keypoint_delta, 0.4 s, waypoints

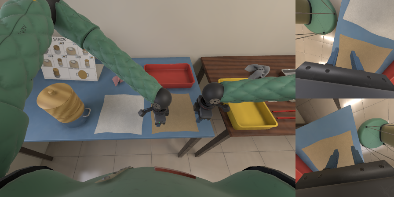R 265 634 319, 0 100 0, -9 0 -100, 39. L 51 642 299, 0 100 0, -8 0 100, 37. Base. Head 0 55. Camera 754, 0 82 57, 100 0 0

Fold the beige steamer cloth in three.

R497552487492499495508499503 L512564499502500501498501501 B500500500
